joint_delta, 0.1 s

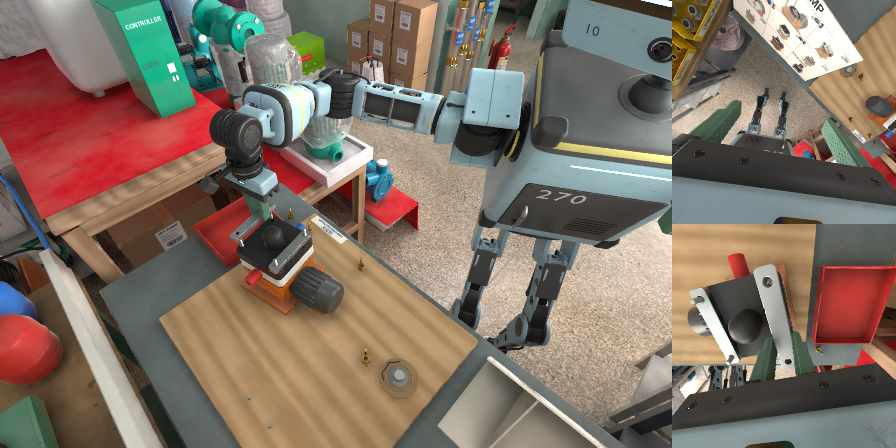R joints 89 100 -57 84 93 -101 3, 310 -688 214, 0 1 -100, -30 -95 0, 21. L joints 150 0 -81 59 121 -115 69, 432 -20 479, 0 0 -100, 0 -100 0, 110. Torso joints 448. Base. Camera 782 -348 772, -64 -22 -74, -28 96 -3

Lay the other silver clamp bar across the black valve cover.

R494508485509504524501479 B500500500
